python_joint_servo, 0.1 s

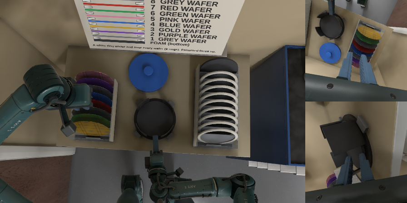R joints 28 16 -93 116 -36 -94 -7, 344 22 880, 88 10 -46, -45 -6 -89, 16. L joints 121 50 -90 97 -61 108 -120, 413 231 1239, -5 -9 -99, -13 99 -8, 16. Torso joints 447. Base. Camera 309 29 1957, 17 1 -98, 6 -100 0
right.servo_j([0.483, 0.286, -1.625, 2.033, -0.628, -1.644, -0.121])
right.gripper.move(0.016)
left.servo_j([2.114, 0.873, -1.573, 1.686, -1.060, 1.889, -2.092])
left.gripper.move(0.016)
torso.move(0.447)
base.move(0.000, 0.000, 0.000)

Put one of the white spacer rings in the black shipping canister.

right.servo_j([0.536, 0.310, -1.529, 2.172, -0.417, -1.667, -0.266])
left.servo_j([2.071, 0.944, -1.612, 1.685, -1.036, 1.821, -2.047])
